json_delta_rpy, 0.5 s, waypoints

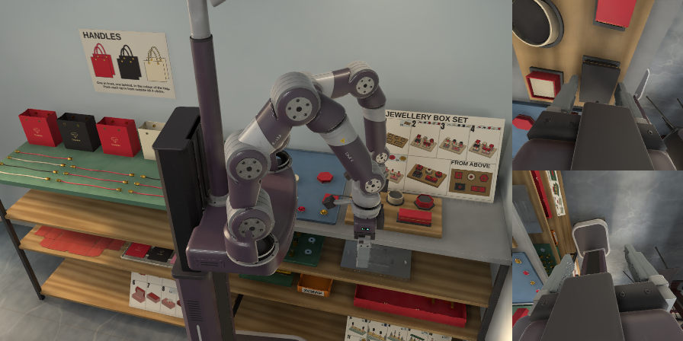R 330 -118 251, 0 0 -100, 0 -100 0, 94. L 389 299 54, 0 0 -100, -15 -99 0, 68. Base. Camera 246 -1033 1122, -15 81 -57, 99 15 -6

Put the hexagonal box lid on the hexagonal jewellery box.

{"right": {"position": {"x": -0.2, "y": -0.4, "z": -0.1}, "rotation": {"roll": 0.0, "pitch": -0.1, "yaw": 0.0}}, "left": {"position": {"x": -28.0, "y": 39.1, "z": 23.1}, "rotation": {"roll": 0.0, "pitch": -0.1, "yaw": 3.5}}}
